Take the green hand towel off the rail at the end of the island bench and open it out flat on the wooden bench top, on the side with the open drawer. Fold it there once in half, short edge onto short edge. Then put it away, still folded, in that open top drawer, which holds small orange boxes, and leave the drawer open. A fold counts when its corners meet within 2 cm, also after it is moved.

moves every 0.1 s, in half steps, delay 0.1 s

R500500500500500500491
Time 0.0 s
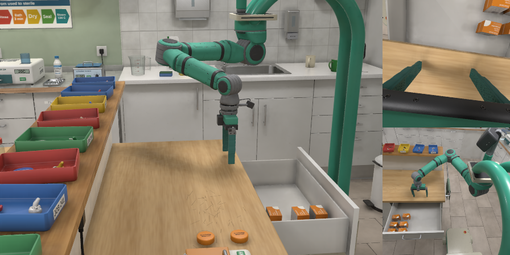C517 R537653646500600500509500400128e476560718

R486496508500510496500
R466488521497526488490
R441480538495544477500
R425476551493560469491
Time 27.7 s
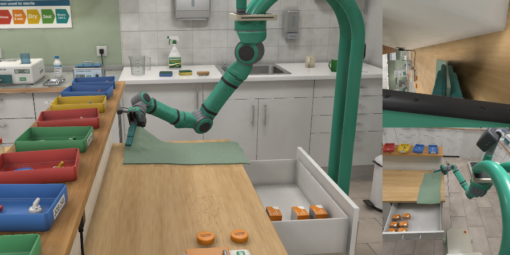C517 R435649670490546412505589546004e511657788

hold
hold
hold
hold
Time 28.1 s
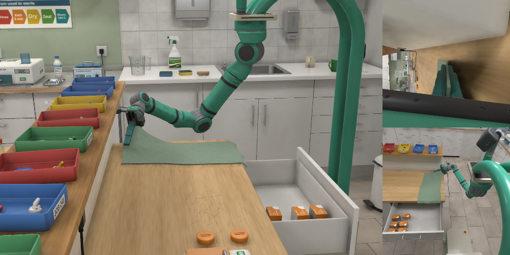C517 R434649670490545411505589545004e510657788

hold
hold
hold
hold
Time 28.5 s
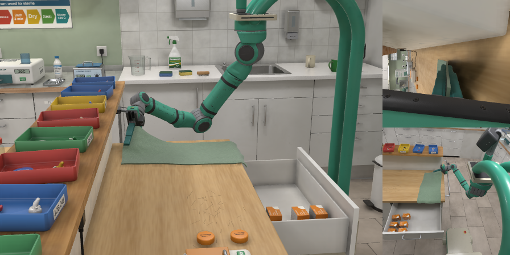C517 R434649670490545411505589545004e510657788

hold
hold
hold
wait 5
R500500500500500500522
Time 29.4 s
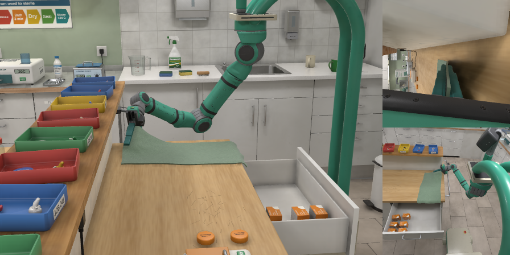C517 R434649670490545411505589545004e510657788

hold
hold
hold
R494500501
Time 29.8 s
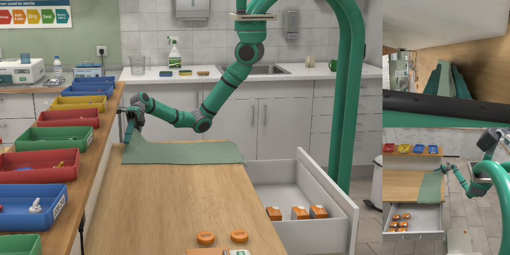C517 R434649670490545411505589545026e510657788

R484498501
R475492501500500500505
R467484504
R477470512500500500511
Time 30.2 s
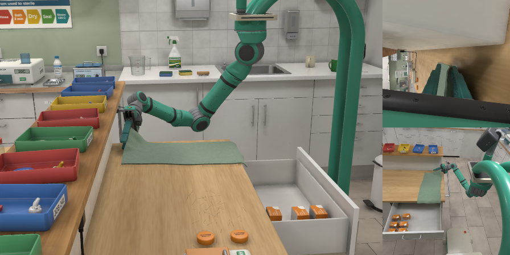C517 R429647670490545411505589545031e506654788

R496450521
R532444525502500499505
R569458521504498500500
R603478514504494500504
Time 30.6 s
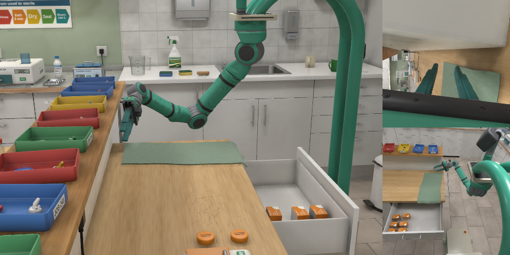C517 R435638675490546412505589546044e506653791

R622492512506494499500
R624498506513490502500
R613500501521486508500
R596498495533478520500
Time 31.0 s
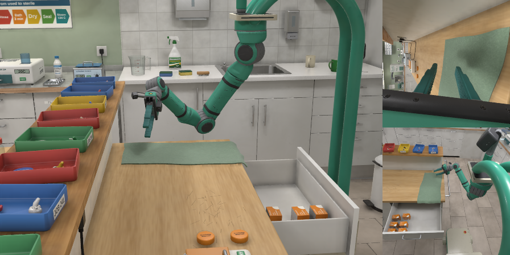C517 R460636676494554416499584554048e515659792

R578496490546472528500
R564494486554470535503
R560492487556468538500
R558490488555468536500
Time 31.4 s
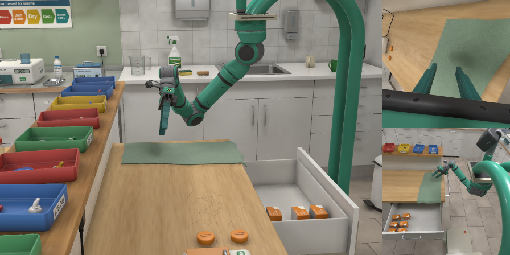C517 R475635674492579439468556577051e494643789

R555490487555468536500
R554488488553468536500
R548488490549472533500
R548488490545472531500e442386402
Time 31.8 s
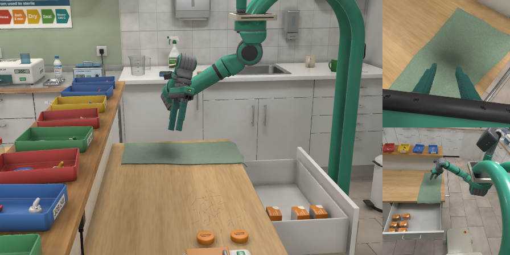C517 R486633672478593470441512580051e475619771

R559490489546466528500e446360404
R572494491545460527500e458342397
R585498493545454524500e480348383
R594500492546448521500e505356370
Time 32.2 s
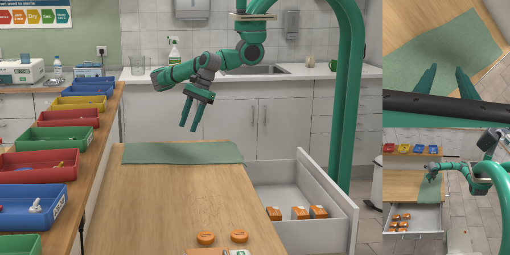C517 R501632670463593492422474557051e466588748

R596502492546448521500e527354361
R596502492544450522500e553356353
R599508493536458525500e580368348
R598516496527466528500e608386347
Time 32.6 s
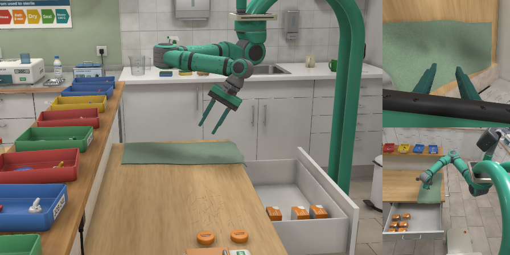C517 R521632669446584504417446515051e478558717

R597524501514476531500e623430352
R595528505505484532500e627490363
R592530504501488532500e636522374
R592530504499488533500e656512383
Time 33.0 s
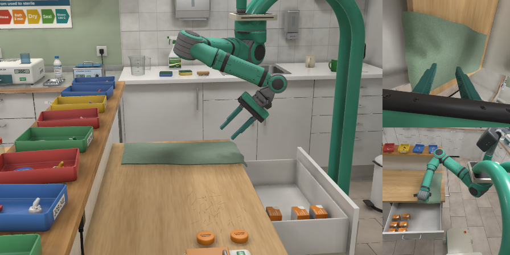C517 R541638670427568500432427500051e506551687

R585534504499488533500e676496397
R572542503501490532500e683492416
R550556502502494529500e669504438
R524568501500496526500e642522460
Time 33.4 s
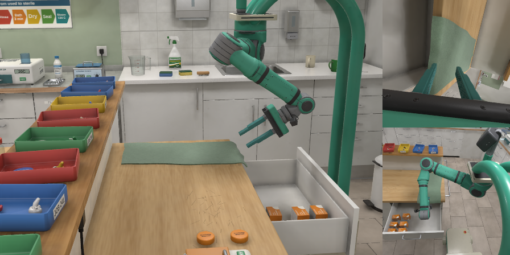C517 R556647671412548494452412496051e544552669

R507564500500498519500e609526475
R503550501500500512500e572524487
R501530502499500506500e535520492
R500514500
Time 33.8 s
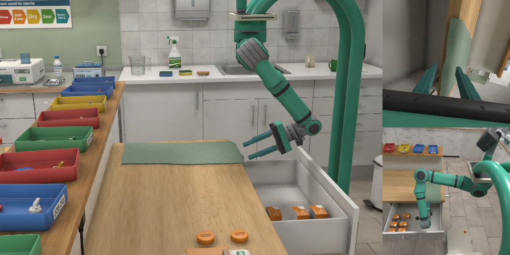C517 R557658671407537493463407497051e561557665

hold
hold
hold
R491498501
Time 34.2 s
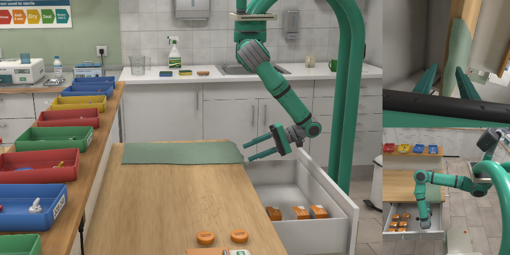C517 R557658671408538493462407497051e561558665

R481498500
R470498497
R466498498
R466494498
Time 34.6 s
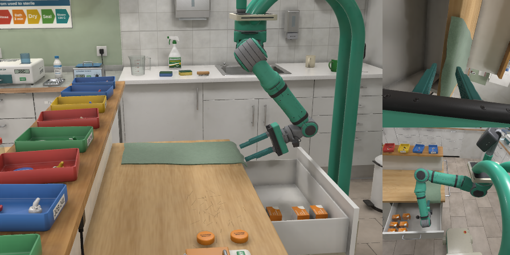C517 R551658670408538493462407497051e557556666

R471486499
R486476499
R498470501
R504472500
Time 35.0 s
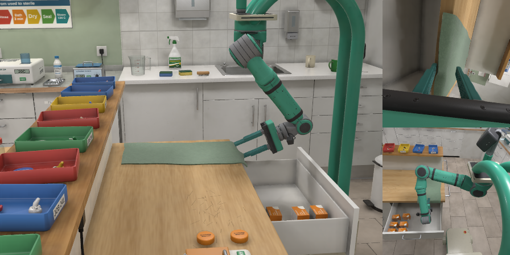C517 R548654670408538493462407497051e553551667

R504478500
hold
hold
R500500500500500500493
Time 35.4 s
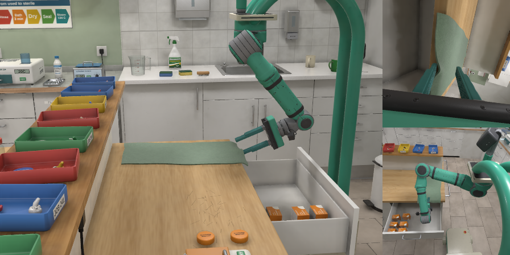C517 R549651670408538493462407497051e553549667

hold
hold
R500498500500500500493
hold
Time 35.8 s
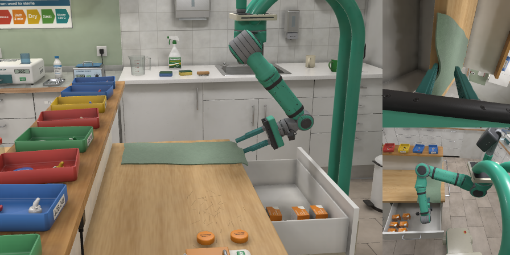C517 R549651670408538493462408497037e553549667

R500500500500500500493
hold
R500500500500500500493
hold
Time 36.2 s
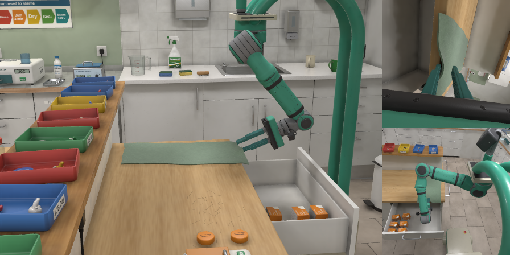C517 R549651670408538493462408497023e553549667

R500500500500500500493
hold
R500500500500500500494
hold
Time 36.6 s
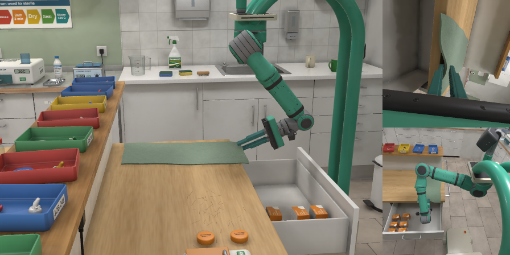C517 R549651670408538493462408497009e553549667

R500498500500500500497
hold
R498500501500500500497
hold
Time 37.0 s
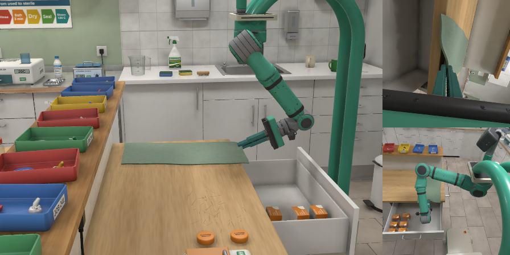C517 R549651670408538493462408497003e553549667

hold
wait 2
R496494500500500493504
R490490499502500480500
R480482498502502461500
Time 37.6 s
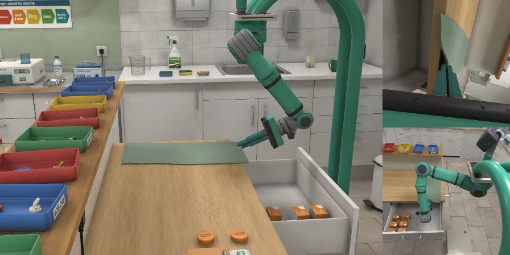C517 R548650670410544493456410496003e548545669

R476474499504502449500
R472472501504500441500e356392593
R474478500504500441500e355406612
R472486501503502444500e365432616
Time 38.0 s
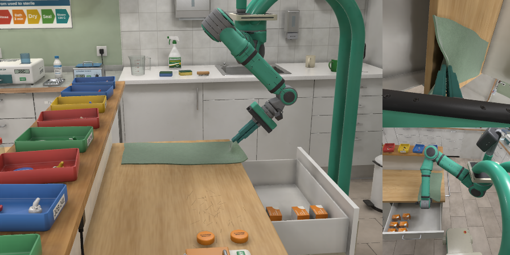C517 R542645670434575495425434494003e520525686

R475492501502500450500e371466615
R478496502502500454500e367506617
R475498501504500449500e369524630
R471496502503500444500e378526645
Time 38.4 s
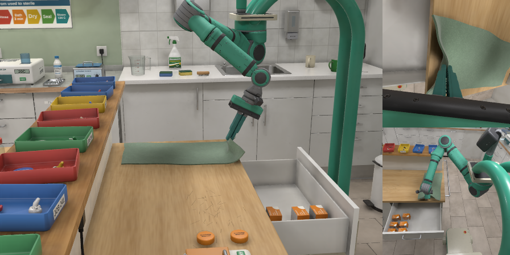C517 R537644670465594498407465493003e492523711

R466494502504500441500
R461496501503500440500e396574651
R451498500504500441500e406612645
R441500503503500444500e429618628
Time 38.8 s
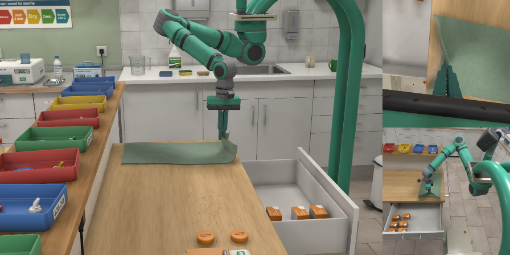C517 R529642670507600501401507492003e470537742

R431500502502500457500e456592597
R421500502501498471500
R409500502501494490500
R401500502500492504500
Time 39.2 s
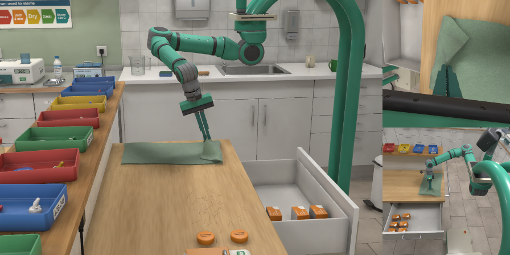C517 R512642670530595502405530491003e463551758

R396500503499492514500
R392502503498492520500
R389502503497492525500
R389502503496492531500
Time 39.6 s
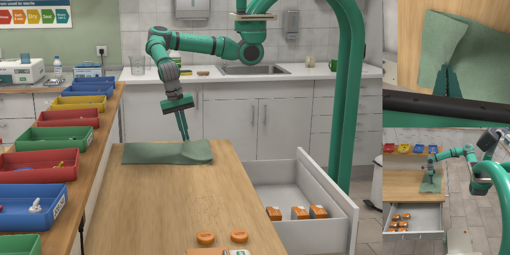C517 R489642670517598502403518485003e463549762

R389504503495492534500
R386504502493492535500
R388502501493492537500
R391500502492492540500
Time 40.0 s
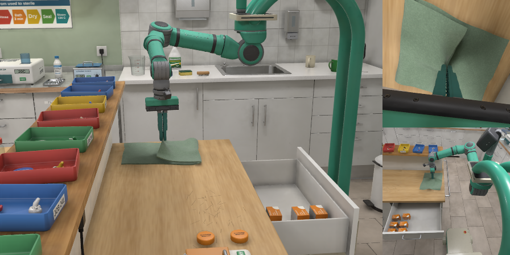C517 R465643670493600498402493479003e464544764

R397500500491492543500
R404500500489492544500
R414498497489490544500
R424500495487490541500
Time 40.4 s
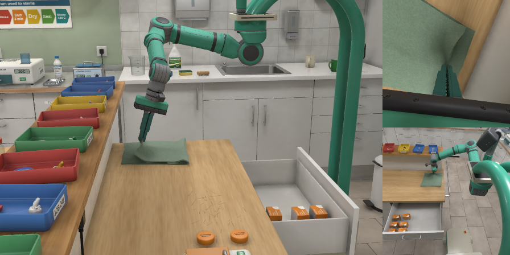C517 R445643670464593490411462475003e465540767

R439508496491494531500
R450518498495498522500
R461524498497500514500
R471528502497502507500
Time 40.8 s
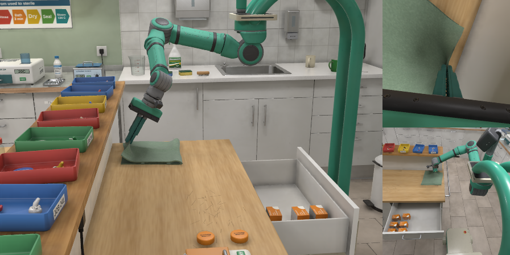C517 R434647669449585484419447475003e464543767

R479524501499504503500
R487518501
R493508500
R496502500498500501500
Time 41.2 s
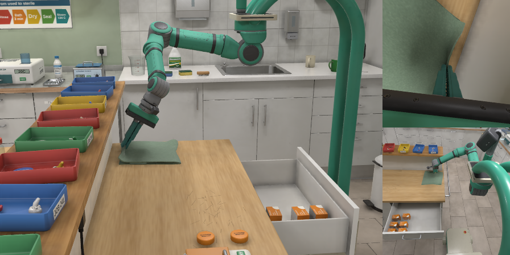C517 R430650670448584485419446476003e463546766

hold
hold
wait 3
R503500498500494500500
R508500498500486500500
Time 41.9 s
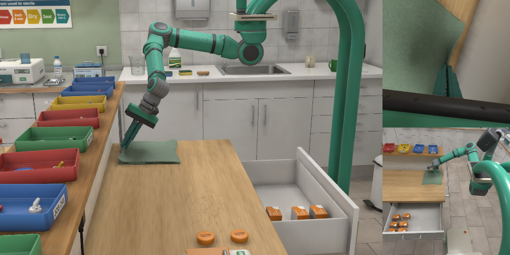C517 R430650669448584484420445476003e463546767

R508498498500484500500
R508498498500484500500
R505500497500490500500
hold
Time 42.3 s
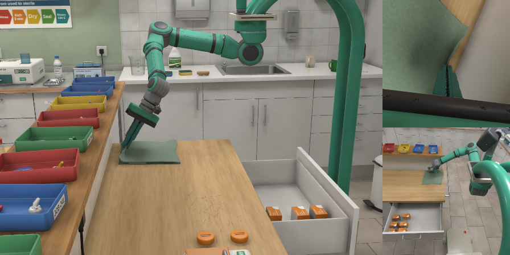C517 R432650669450584479423445467003e463545770

R500500500
hold
hold
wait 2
R500500500500498500519
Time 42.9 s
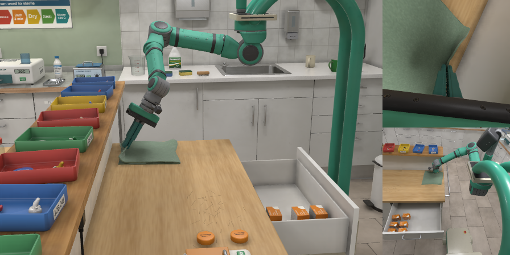C517 R432650669450584479423446467003e463545770

hold
R500500500500500500500
hold
R500500500500500500504
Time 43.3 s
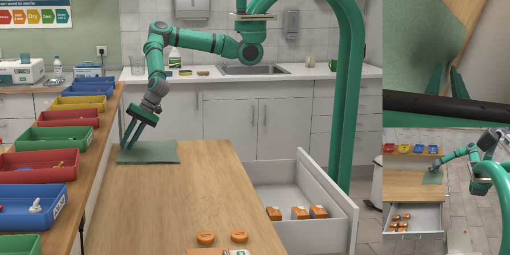C517 R432650669450584478423446467022e463545770

R497498499
R496494500500500500510
R497484499502504499500
R506474499503510501508
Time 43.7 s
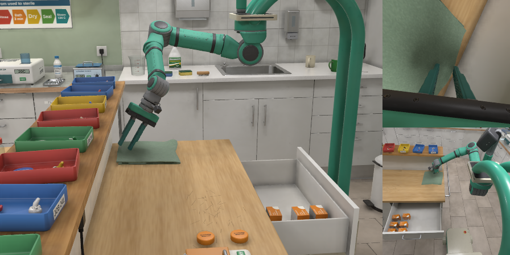C517 R431649669450584479423446467036e464544770

R522464498504518500500e510468466
R538460500508526498524
R549466500514528489500
R558480499522528479525
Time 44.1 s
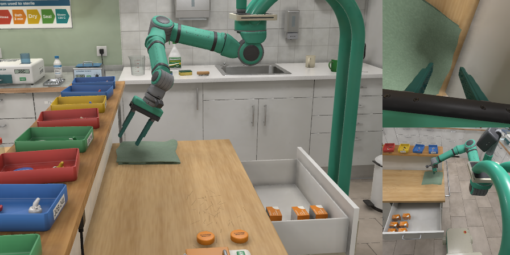C517 R439641669450586492416450477068e466538761

R564490501525526473500
R566496500527524467518
R558504502525522464500
R548512501524520462516
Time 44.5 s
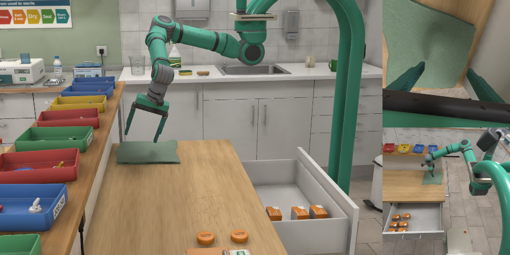C517 R452640669471594516405474486112e468539748

R539518502521518461500
R531524500517514466500
R518524503511508477500
R508520502506504487500
